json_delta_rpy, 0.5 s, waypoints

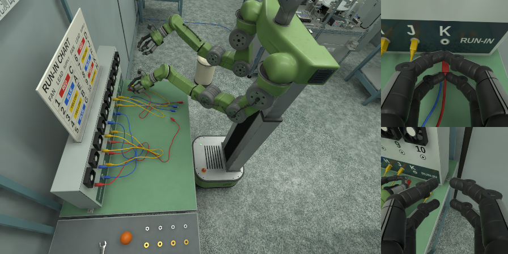R 618 -345 217, 78 28 -56, 34 -94 -1, 15, tips 18 -16 147, 18 15 147, -18 16 146, -18 -16 147. L 680 -163 71, 84 0 -54, 0 -100 0, 0, tips 18 3 145, 18 -6 146, -18 -6 146, -18 9 146. Base. Camera 472 711 941, -13 -55 -82, -99 7 11

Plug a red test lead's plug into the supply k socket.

{"right": {"position": {"x": 0.2, "y": -0.2, "z": -0.2}, "thumb": {"thumb_x": 0.0, "thumb_y": 0.1, "thumb_z": -0.4}, "index": {"index_x": 0.0, "index_y": 0.3, "index_z": -0.4}, "middle": {"middle_x": 0.0, "middle_y": -0.2, "middle_z": -0.1}, "ring": {"ring_x": 0.0, "ring_y": -0.4, "ring_z": 0.2}}, "left": {"position": {"x": 31.6, "y": 1.1, "z": -1.2}, "rotation": {"roll": 0.0, "pitch": 2.4, "yaw": 0.5}, "thumb": {"thumb_x": 0.0, "thumb_y": -31.1, "thumb_z": -23.8}, "index": {"index_x": 0.0, "index_y": 44.6, "index_z": -37.6}, "middle": {"middle_x": 0.0, "middle_y": 43.4, "middle_z": -36.7}, "ring": {"ring_x": 0.0, "ring_y": -45.5, "ring_z": -36.0}}, "base": {"forward": 0.0, "left": -0.2, "turn_left": 0.0}}
